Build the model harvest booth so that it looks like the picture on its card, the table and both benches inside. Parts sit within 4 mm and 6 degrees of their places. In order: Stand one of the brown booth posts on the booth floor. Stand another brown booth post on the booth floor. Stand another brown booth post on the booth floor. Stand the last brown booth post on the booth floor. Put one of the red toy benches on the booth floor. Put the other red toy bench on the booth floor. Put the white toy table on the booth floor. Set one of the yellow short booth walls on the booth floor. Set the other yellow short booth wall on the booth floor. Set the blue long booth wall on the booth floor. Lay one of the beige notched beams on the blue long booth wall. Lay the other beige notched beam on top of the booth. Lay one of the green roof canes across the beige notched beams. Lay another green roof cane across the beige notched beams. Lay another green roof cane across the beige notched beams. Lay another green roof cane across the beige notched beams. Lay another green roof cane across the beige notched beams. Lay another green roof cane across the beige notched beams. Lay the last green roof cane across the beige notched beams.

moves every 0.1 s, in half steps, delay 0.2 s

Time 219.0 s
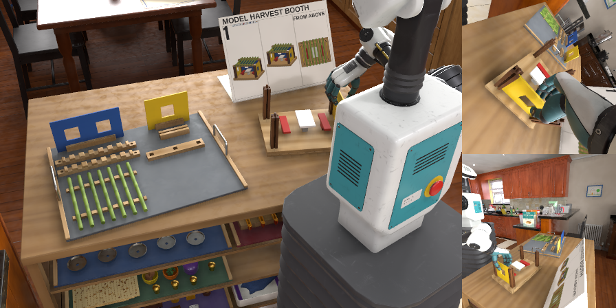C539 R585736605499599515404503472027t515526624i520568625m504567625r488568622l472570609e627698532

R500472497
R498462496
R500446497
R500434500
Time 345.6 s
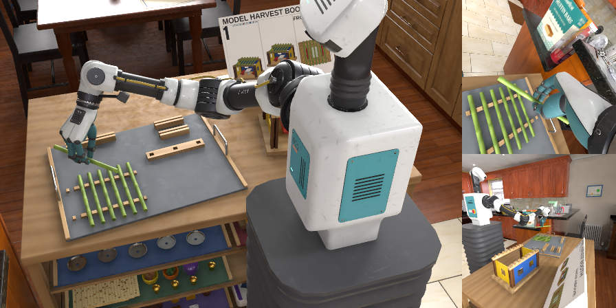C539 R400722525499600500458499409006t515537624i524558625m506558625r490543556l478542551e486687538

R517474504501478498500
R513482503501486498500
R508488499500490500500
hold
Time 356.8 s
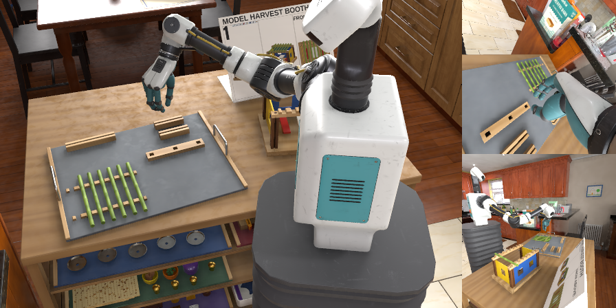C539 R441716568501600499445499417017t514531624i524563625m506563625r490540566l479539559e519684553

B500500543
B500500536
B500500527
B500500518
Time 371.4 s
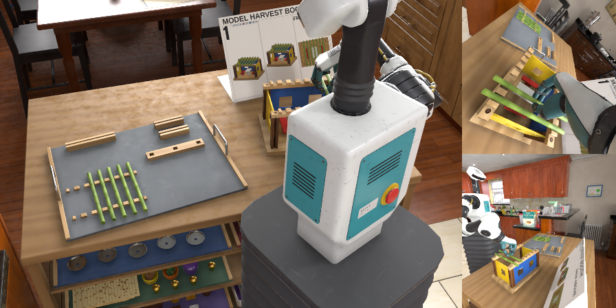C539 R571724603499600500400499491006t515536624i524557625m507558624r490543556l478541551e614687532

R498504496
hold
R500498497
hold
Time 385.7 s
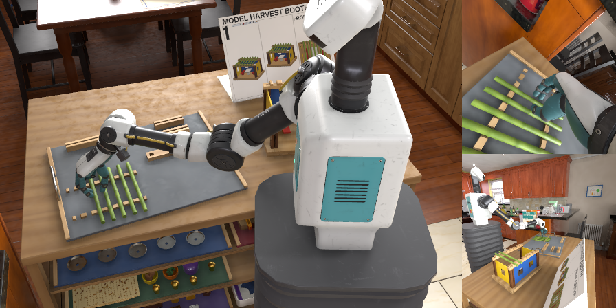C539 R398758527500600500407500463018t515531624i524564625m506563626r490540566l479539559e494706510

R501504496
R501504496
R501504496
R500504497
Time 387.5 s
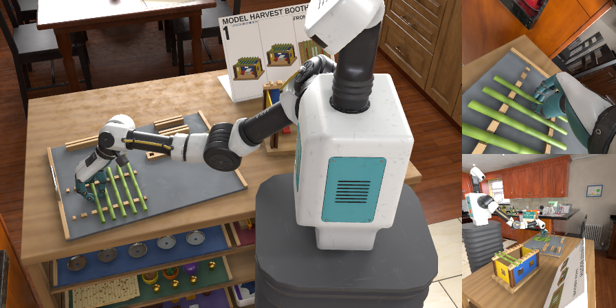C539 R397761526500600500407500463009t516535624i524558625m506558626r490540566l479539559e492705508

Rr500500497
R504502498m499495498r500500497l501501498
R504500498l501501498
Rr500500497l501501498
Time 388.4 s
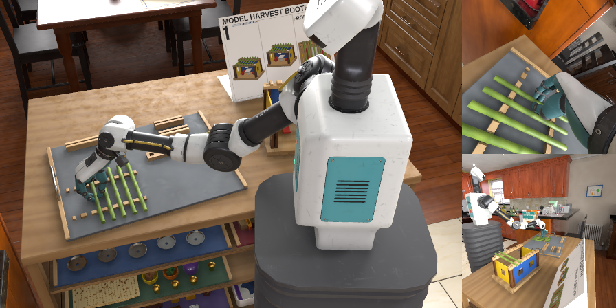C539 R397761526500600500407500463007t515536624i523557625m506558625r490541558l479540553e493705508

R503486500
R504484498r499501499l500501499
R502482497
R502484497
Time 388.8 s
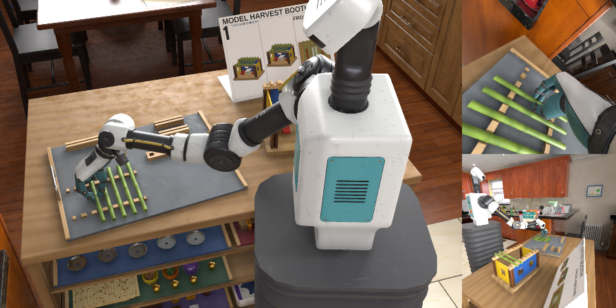C539 R397760526500600500407500463007t515536624i523557625m506557625r490541557l479541551e493705509

R500488497
hold
hold
R502494497
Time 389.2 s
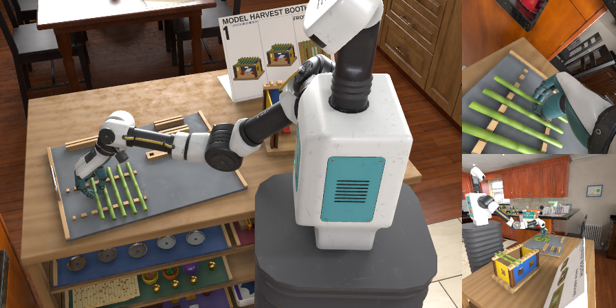C539 R397758526500600500407500463007t515536624i523557625m506557625r490542556l478542551e493705509

hold
R506490499
R507482503500498500500
R512468507
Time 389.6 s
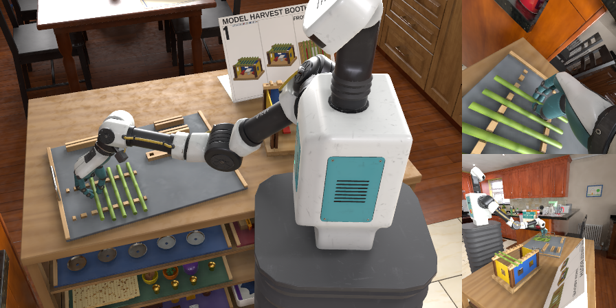C539 R397758526500600500407500463007t515536624i523557625m506557625r490542556l478542551e494705509

R518458512500496503500
R528450520500492500500
R536444529500488500500
R539440534500484500500
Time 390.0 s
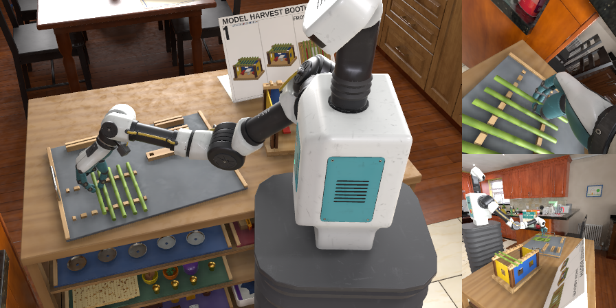C539 R400751528499600500408499461007t515536624i523557625m506557625r490542556l478542551e497706514

R545442536500480500500
R547444537498478499500
R550448540498476499500
R552450541500474500500
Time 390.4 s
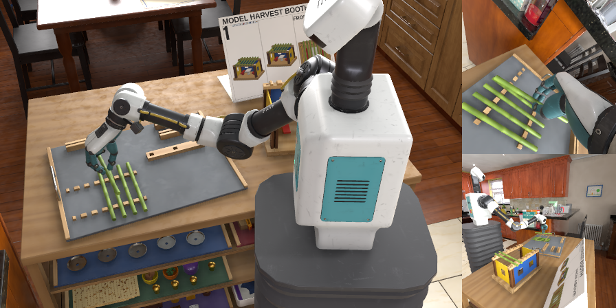C539 R409739536499600501414499450007t515536624i523557625m506557625r490542556l478542551e503704525

R553450542500474500500
R553450542498474499500
R553452542498474499500
R550452540500474500500
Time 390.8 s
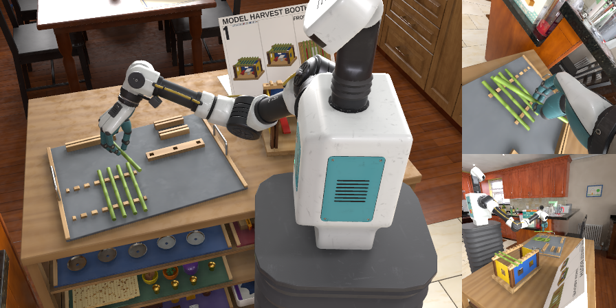C539 R421728546499600500426499433007t515536624i523557625m506557625r490542556l478542551e510698539

R547452537500476500500
R539460531501480498500
R531468525500484497500
R520476516498488499500
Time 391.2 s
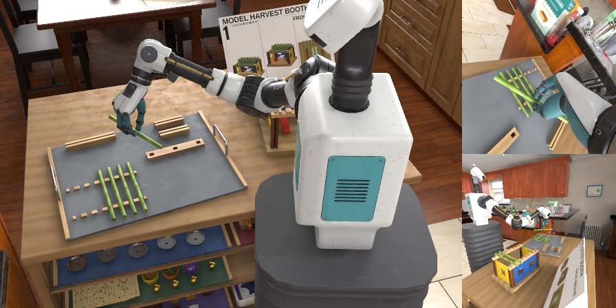C539 R430720554499600501438500422006t515536624i523557625m506557625r490542556l478542551e515690548

R514484508500494500500
R509492502
hold
hold
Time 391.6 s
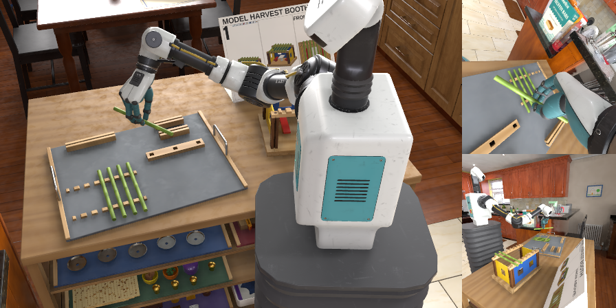C539 R433716557499600500443500418006t515536624i523557625m506557625r490542556l478542551e517687551

hold
B500500497
B500500490
B500500480
B500500470
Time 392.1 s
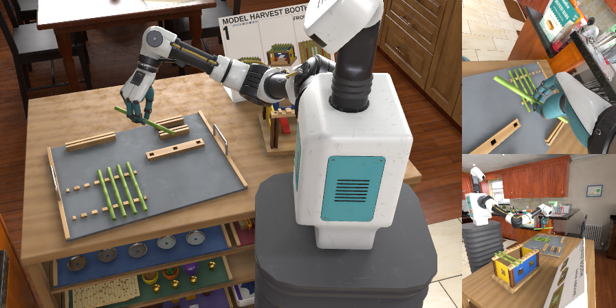C539 R435716559500600500442500418006t515536624i523557625m506557625r490542556l478542551e518687551

B500500459
B500500450
B500500443
B500500435
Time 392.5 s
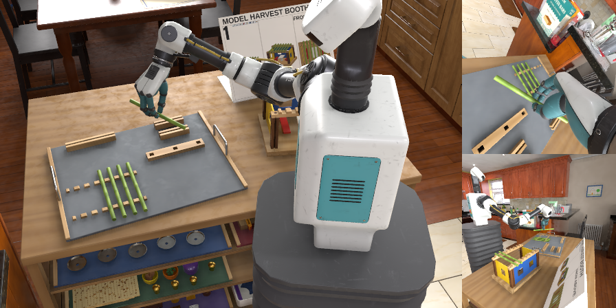C539 R447716569500600500435500424006t515536624i523557625m506557625r490542556l478542551e532687554

B500500430
B500500425
B500500423
B500500421
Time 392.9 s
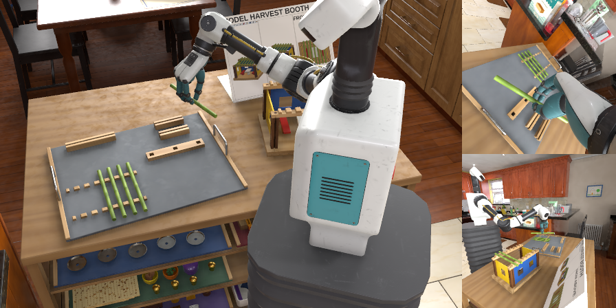C539 R480716588500600500419500442006t515536624i523557625m506557625r490542556l478542551e556687554

B500500422
B500500423
B500500427
B500500432
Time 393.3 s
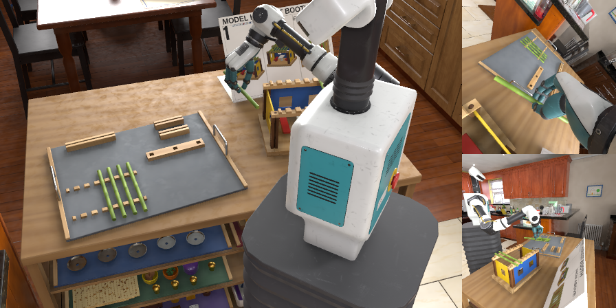C539 R518716600500600500407500463006t515536624i523557625m506557625r490542556l478542551e583687548

B500500438
B500500444
B500500453
B500500462
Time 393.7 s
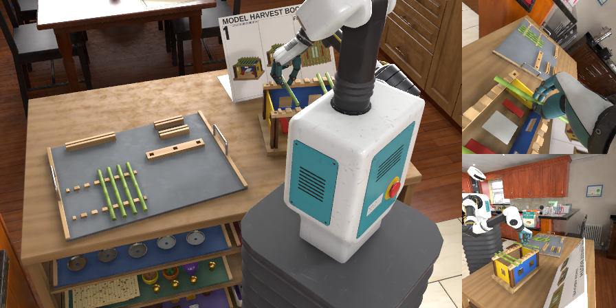C539 R546716602500600500402500479006t515536624i523557625m506557625r490542556l478542551e603687539

B500500472
B500500482
Rt499508498i500497499r500501500
R498496499500498500500
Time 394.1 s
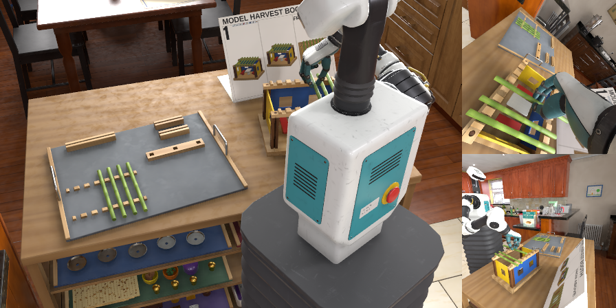C539 R563716601500600501401500490006t515536624i523557625m506557625r490542556l478542551e612687533

hold
Rt502505498i499497499
Rt502503499m500499500
Rt501498502i501499501m501498501r500497510l501497509
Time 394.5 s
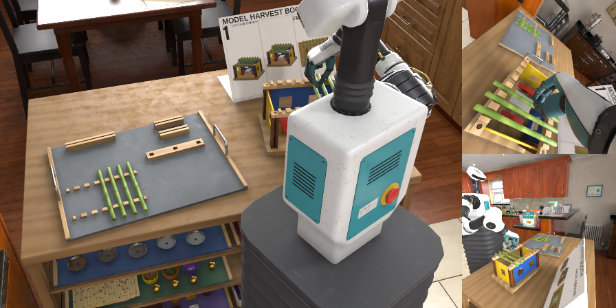C539 R564716601500600500401500489000t514543622i523554624m506553624r490543556l478542551e612687533

Rm501498502
Rt500499502i501498501m500497501
Ri500499500m499500500l500500502
Rt500505499i499498500m500497499r500501500
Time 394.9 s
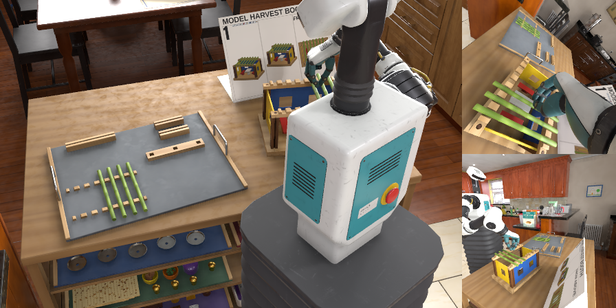C539 R564716601500600500401500489000t515541624i524553625m507552625r490540565l479539559e612687533

Rt501510497i498496499m500495498r500500497l500500497
Rt501510496i499495498
Ri499495498m499495497r500500497l501500497
Rr500500497l501501497
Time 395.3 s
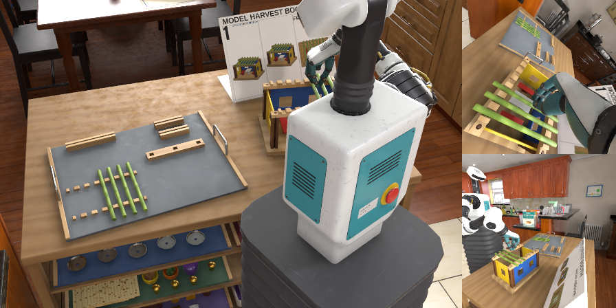C539 R564716601500600500401500489000t515543624i523552625m507551625r490540564l479539558e612687533

Rr500500497
Rm500496498r500500497l500500498
Rr500501497l500500498
Rl500500498
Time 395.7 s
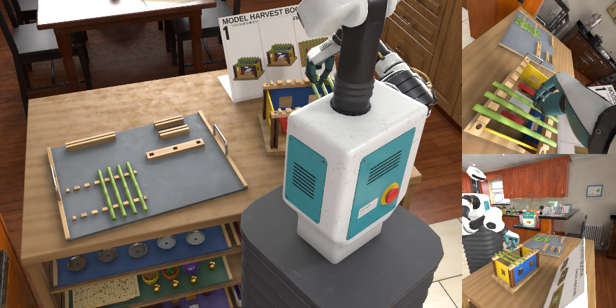C539 R564716601500600500401500489000t515543624i524551625m506550625r490540560l479540554e612687533

Rr500501498l500501498
Rr500501498
hold
Rt500502499i500501500m500501500r500500502l500500502
Rt500493500i500509500m500509500r500499504l501499506
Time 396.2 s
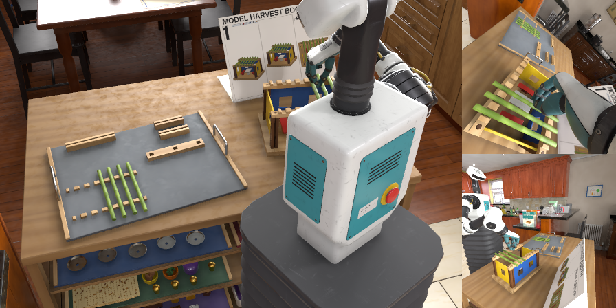C539 R564716601500600500401500489000t515543624i524551625m506550625r490541557l479541552e612687533

Rt500488501i501511501m500513501r500499508l500499505
Ri500510500
Ri500505500m500506500r500500504l500500502
Rt500497500r500500502
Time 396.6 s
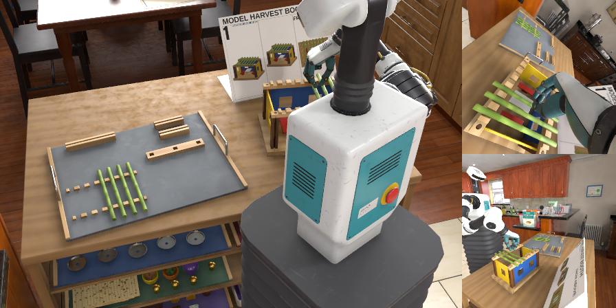C539 R564716601500600500401500489013t515533624i524562626m506562626r490540564l479540557e612686533

Rl500500502
hold
R500500497
R500504497
R497506498
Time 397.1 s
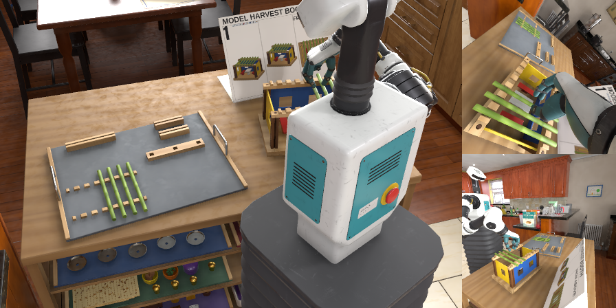C539 R564717601500600500401500489018t515531624i524563625m506564625r490540566l479540559e612687533

R497508498
R498508496500502500500
R500508497
R500508497
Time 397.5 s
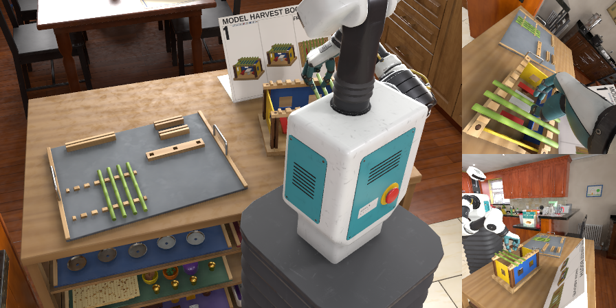C539 R564719601500600500400500490018t515530624i524563625m506564625r490540566l479540559e611688533

R498508499
R498508499
R500508500
R501508498500500500500
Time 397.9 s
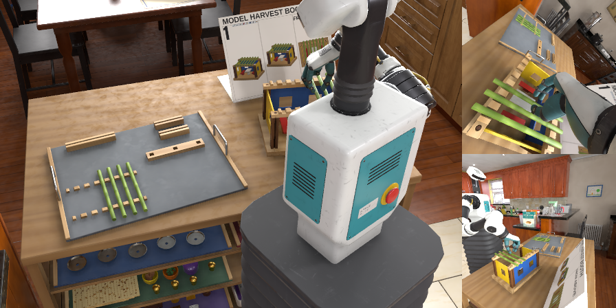C539 R564722602500600500400500490018t515530624i524563625m506564625r490540566l479540559e611688533

R500506497
R498506496
R498508496
R498508496
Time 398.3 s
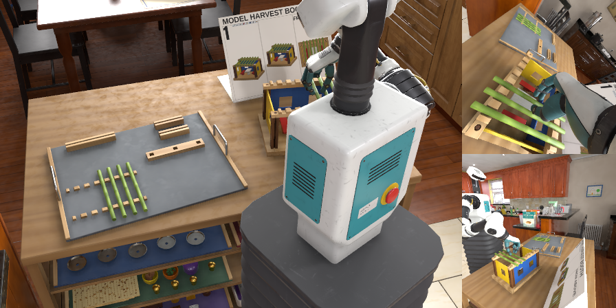C539 R564724602500600500400500490018t515530624i524563625m506564625r490540566l479540559e610689532

R498506496
R500506497
R500504497
hold
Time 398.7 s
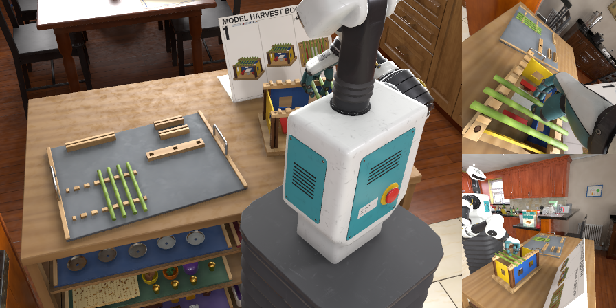C539 R564726602500600500400500490018t515531624i524563625m506564625r490540566l479540559e610690532

hold
Rt499499500
hold
Rt500504500i500496500m500496500
hold
R502496497t500504500i500495500m500496500
Rt500504500i500495500m500496500
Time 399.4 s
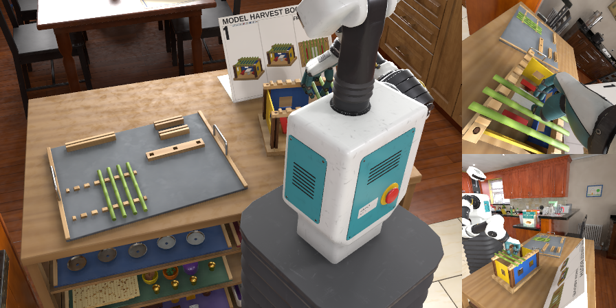C539 R564726602500600500400500490014t515533624i524561625m506562625r490540566l479540559e610690532

Rt500502500i500495500m500495500
R498496499i499499500m500499500
R500496500t500506498i499498499m500499499r500500498l500500499
R500496500t501508497r500500497l501500497
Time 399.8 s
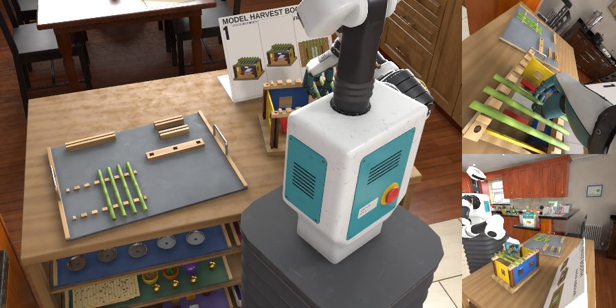C539 R564726602500600500400500490009t515534625i524558626m507558626r490540566l479540559e610690532

R500496500t501509497i499495498m500496498
R498496499t501507498r500500497
Rm499495498r500500497l500500498
Rl500500498
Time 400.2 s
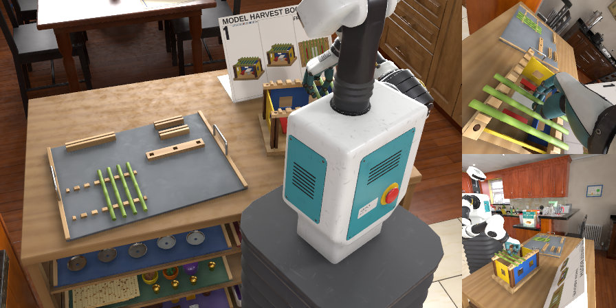C539 R564726602500600500400500490007t515536624i524558626m507559625r490540563l479540557e609690532

Rr500500497l500500498
Rl500501498
Rt500505499i500497499m500497499
Rt500502500i500499500m500499500r500500501l500500501
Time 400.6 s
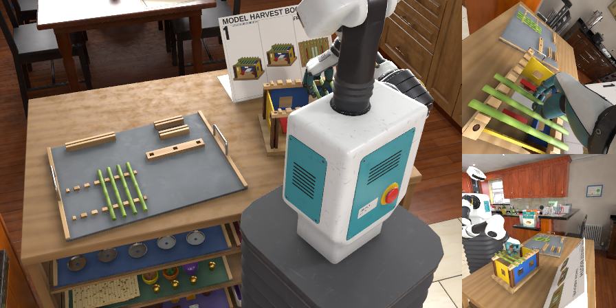C539 R564726602500600500400500490007t515536624i523558625m506558625r490540560l479540554e609690532

R497496498t500499500i500501500m500501500
Rt500497500i500503500m500503500
R497494498
R500490497
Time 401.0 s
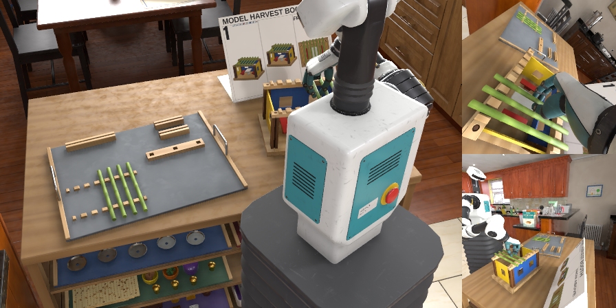C539 R564726602500600500400500490010t515534625i524559626m506559625r490540560l479540555e609690532

R500488497i500501500r500500502l500500502
R500482497i500501500r500500503l500499503
R500478497r500501503
R501470496r500500502l500499502
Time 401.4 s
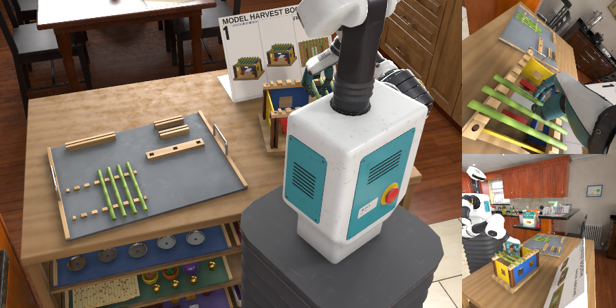C539 R564725602500600500400500490014t515532624i524561625m506561625r490540562l479540556e609690533

R499464494r500500502l500500502
R498462496r500500502
R500468497
R500480497
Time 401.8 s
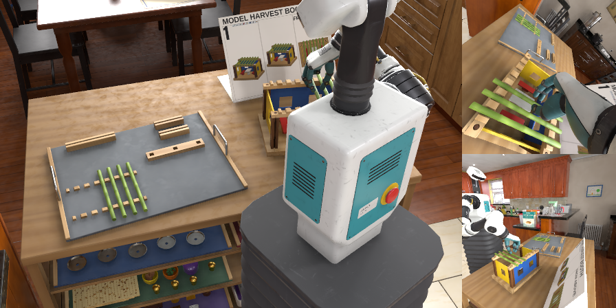C539 R564719602500600500400500490014t515532624i524562625m506561625r490540565l478539559e610687534

hold
hold
hold
B500500506
B500500517
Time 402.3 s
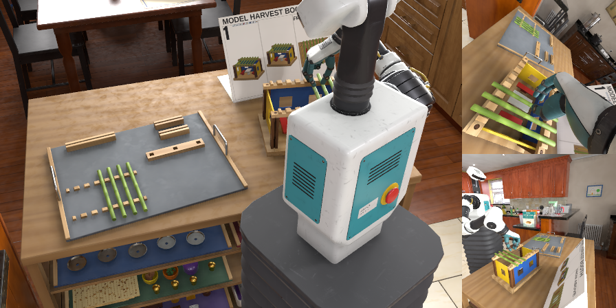C539 R564716602500600500400500490014t515532624i524562625m506561625r490540566l478539559e610686534

B500500528
B500500539
B500500549
B500500557
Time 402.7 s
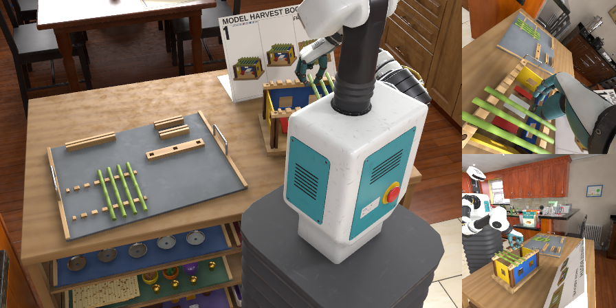C539 R551716603500600500402500482014t515532624i524562625m506561625r490540566l478539559e603686539

B500500566
B500500571
B500500575
B500500576
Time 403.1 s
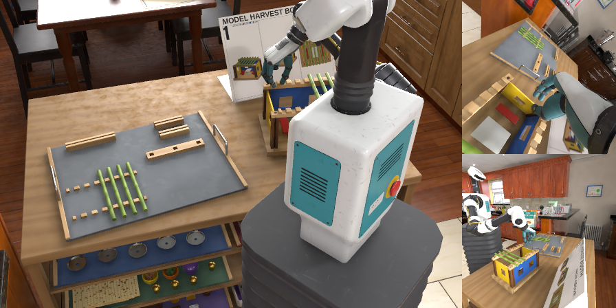C539 R519716601500600500407500463014t515532624i524562625m506561625r490540566l478539559e582686548

B500500577
B500500575
B500500572
B500500567
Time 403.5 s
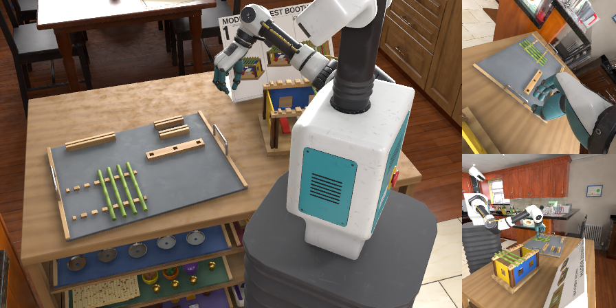C539 R482716590500600500418500443014t515532624i524562625m506561625r490540566l478539559e556687554

B500500559
B500500550
B500500541
B500500530
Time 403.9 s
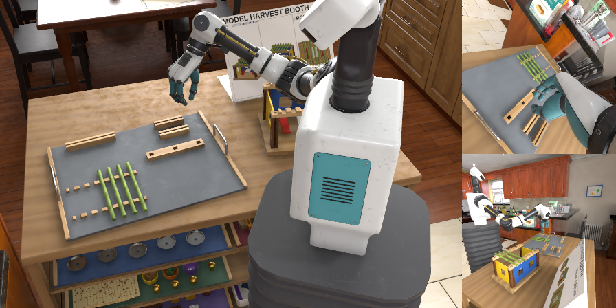C539 R455716576500600500430500429014t515532624i524562625m506561625r490540566l478539559e535687554

B500500518
hold
hold
R502496497t500499500i500501500m500501500 B500500500
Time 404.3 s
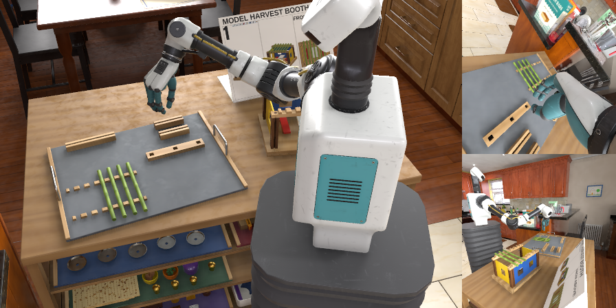C539 R447716570500600500434500425014t515532624i524562625m506561625r490540566l478539559e528686553

R496500492500502500500t500498500m500502500
R490504487i500501500
R482508478500506500500i500501500
R474512472500508500500
